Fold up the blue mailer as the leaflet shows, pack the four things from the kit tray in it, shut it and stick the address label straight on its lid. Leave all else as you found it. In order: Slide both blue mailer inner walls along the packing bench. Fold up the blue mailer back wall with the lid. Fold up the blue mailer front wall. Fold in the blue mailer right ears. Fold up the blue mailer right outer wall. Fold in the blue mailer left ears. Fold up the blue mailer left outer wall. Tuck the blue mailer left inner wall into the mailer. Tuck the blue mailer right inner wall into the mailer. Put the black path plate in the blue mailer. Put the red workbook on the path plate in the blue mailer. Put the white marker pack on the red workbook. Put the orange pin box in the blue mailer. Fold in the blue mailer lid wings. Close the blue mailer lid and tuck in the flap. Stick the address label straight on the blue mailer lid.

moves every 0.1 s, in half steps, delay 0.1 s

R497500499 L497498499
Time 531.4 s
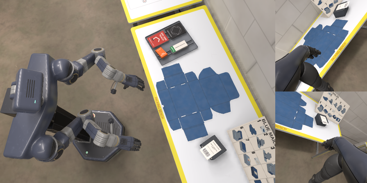C569 R449821288500600500600500491096t515488623i521606624m504606625r487607622l472604602e380820325 L454823372500600500400500510096t515512623i521394624m504394625r487393622l472396602e395815431

B503502501
B511508504
B521517508
L506504504 B531525512
B539531515
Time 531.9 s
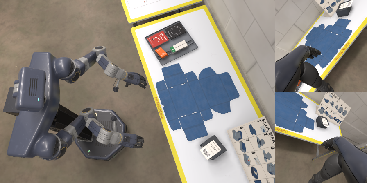C569 R456821293500600500600500493096t515488623i521606624m504606625r487607622l472604602e385820329 L459822378500600500400500508096t515512623i521394624m504394625r487393622l472396602e399815435

B544535518
B546537519
B547537518
B545536517
B540532516
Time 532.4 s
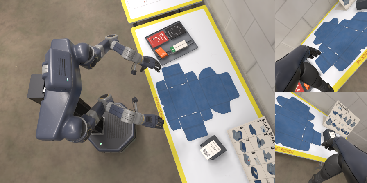C569 R486821321500600500600500499096t515488623i521606624m504606625r487607622l472604602e411820349 L484823405499600500400500501096t515512623i521394624m504394625r487393622l472396602e417815456

R496498496 B533526513
B524519510
B515512506
hold
hold
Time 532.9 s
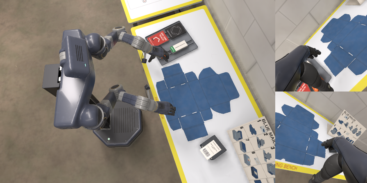C569 R501821337500600500600500503096t515488623i521606624m504606625r487607622l472604602e427820364 L496823421499600499400499497096t515512623i521394624m504394625r487393622l472396602e429815471

hold
hold
L504502503
hold
hold
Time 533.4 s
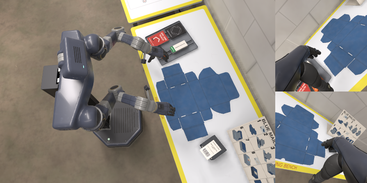C569 R500821336500600500600500503096t515488623i521606624m504606625r487607622l472604602e427820364 L495823420499600500400499497096t515512623i521394624m504394625r487393622l472396602e429815471

hold
hold
R498504496 L498504496
R499518498e502518499 L499518498e500518500
R498534501e503534501 L500532500e503534501
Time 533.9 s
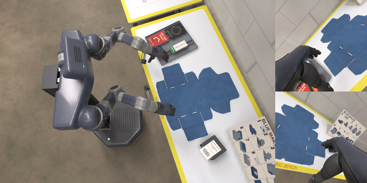C569 R501822336500600500600500503096t515488623i521606624m504606625r487607622l472604602e427821364 L495824420500600500400500497096t515512623i521394624m504394625r487393622l472396602e429815471

R497544499e500544500 L497542499e500544500
R499550498e496548496 L497550499e494548496
R498548496e496546496 L496548497e494546496
R496540497e500540500 L498540496e500540500
R497538499e501538502 L498538496e503540501
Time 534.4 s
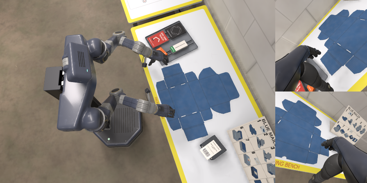C569 R500836336500600500600500503096t515488623i521606624m504606625r487607622l472604602e426835363 L495838420500600500400500497096t515512623i521394624m504394625r487393622l472396602e428830471

R499538498e503540501 L499538498e503540501
R499540498e502540499 L497538499e502540499
R499538498e503538501 L497538499e502540499
R496530497e507534505 L496530497e508534503
R496514497e510520506 L498514496e511520504
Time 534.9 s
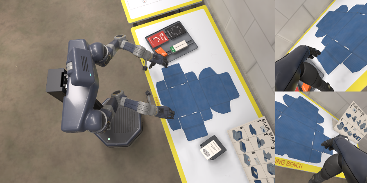C569 R501846336500600500600500503096t515488623i521606624m504606625r487607622l472604602e426844363 L495848420499600500400499497096t515512623i521394624m504394625r487393622l472396602e428839471

hold
R499500498
hold
L497500499
hold
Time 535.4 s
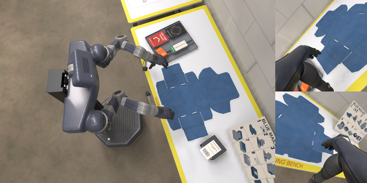C569 R501847336500600500600500503096t515488623i521606624m504606625r487607622l472604602e427846364 L495849420500600500400500497096t515512623i521394624m504394625r487393622l472396602e429841471

Lt507496501i500497499m500499500
Lt537473501i501491496m500491499r500496499
Lt557443487i503475486m500478495r498487495l497496497
Lt549419466i505470479m500462483r496472485l494491493
Lt509414453i504473478m500465480r496470480l490484486
Lt485441465i503485485m500479484l491484485
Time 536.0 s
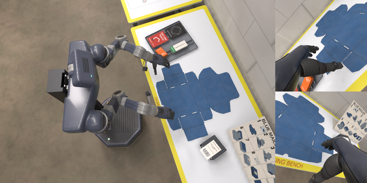C569 R501847336500600500600500503096t515488623i521606624m504606625r487607622l472604602e427846364 L495849420500600500400500497072t574458611i524372613m504369619r485378616l469393601e429841471

Lt479471483m500492492r499490491l494490489
Lt486489494m501497497r499495495
Ll499497496
Rt507504501i500503499m500501500 Lm500497496l499497497
Rt537527501i501509496m500509499r500504499
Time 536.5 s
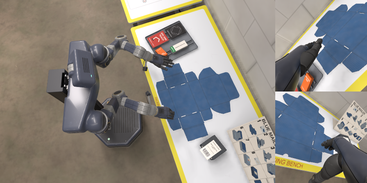C569 R501847336500600500600500503096t515488623i521606624m504606625r487607622l472604602e427846364 L495849420500600500400500497028t557397574i526360601m505346602r482355597l461380589e429841471

Rt557557487i503525486m500522495r499513495l497504497 Lm500501500l499498497
Rt549581466i505530479m500538483r497528485l494509493 Ll499498497
Rt509586453i504527478m500535479r496530480l490516486 Ll500500499
Rt485559464i503515485r496520484l491516485
Rt480530482m501508492r498510491l494510489
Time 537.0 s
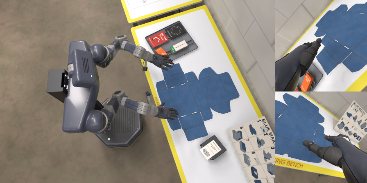C569 R501847336500600500600500503043t575585585i526637604m504649607r484638604l465615594e427846364 L495849420500600500400500497028t556396574i526360601m504347602r482355597l460377585e429841471

Rt487511494r499505495
Rt493505498l499503496
R499498498m500501499l499503497
R504496503501498497500
R513490509501496497500l499502497e510498497
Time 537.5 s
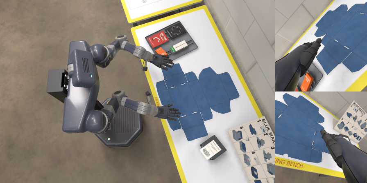C569 R501847336500600500600500503028t557604574i526640601m505653602r482645597l461621588e428846364 L495849420500600500400500497028t556396574i526360601m504347602r482355597l460378585e429841471

R522482518502494495500l499502497e520498495
R532474524503492492500t501500500l500500499e523498493
R539468530504488489500e530496492
R545464536503486487500t501499500e535494489
R549460541501484488500t499500500e541494484
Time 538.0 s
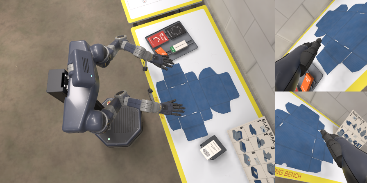C569 R509842342506600502599494510028t557604574i526640601m505654602r482645597l460622585e433845363 L495849420500600500400500497028t556396574i526360601m504347602r482355597l460378585e429841471

R553454545500482487500t498501500e546492480
R554452547500482487500e548492476
R552456548498482487500t499500500e552492470
R552460546495480489500t499500500e556490464 Li500497496
R550466542492480493500e557488458
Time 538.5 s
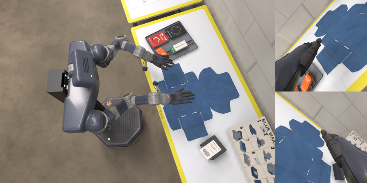C569 R524829355517599502595483527028t555604574i527640601m505654602r482645597l460622585e446843357 L495849420500600500400500497028t556396574i526360601m504347602r482355597l460378585e429841471

R549478536491482495500e558488451
R549492527488484499500e557488443
R547506515486488503500e554486438
R545520500483490506500e551484432
R541536484481492512500e549482427
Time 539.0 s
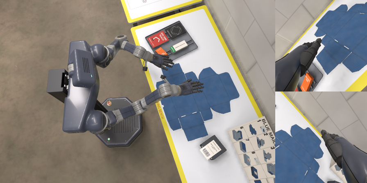C569 R539825364518598493589487544028t555604574i527640601m505654602r482645597l460622585e462839342 L495849420500600500400500497028t556396574i526360601m504347602r482355597l460378585e429841471

R541546466483496515500e543480421
R539552447484498517500i500503496e539478416
R533552430486498520500e533476413
R526548416490498521500e528472408
R518542406495498522500e522468404
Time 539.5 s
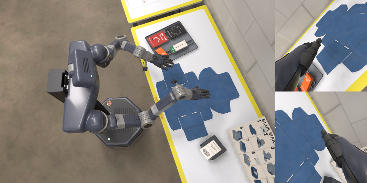C569 R550838353503597476587509548028t555604574i526640601m505654602r482645597l460622585e474832320 L495849420500600500400500497028t556396574i526360601m504347602r482355597l460378585e429841471

R510532403500498522500e516466410
R505522406503500519500e509466418
R499516411504500518500e503466425
R494512416506500517500e498468432
R492510424507502514500e493474441
